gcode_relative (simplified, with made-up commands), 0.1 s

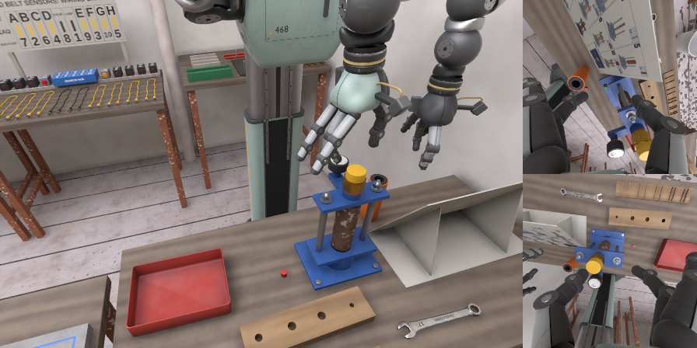R 530 -42 428, 2 9 -100, 20 -98 -9, 64, tips 0 -42 145, 23 102 129, 0 40 147, -23 102 129. L 460 184 323, 7 -5 -100, 88 -46 9, 64, tips 0 42 145, 23 -99 132, 0 -40 147, -23 -103 129. Base. Camera 927 -318 734, -76 19 -62, 26 96 -3

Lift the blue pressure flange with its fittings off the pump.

T1 G91 G1 X-9.6 Y10.7 Z-11.2 A-1.2 B0.1 C7.1 S64.9
T2 G91 G1 X-1.6 Y13.1 Z1.3 A0.7 B1.0 C2.4 S64.3
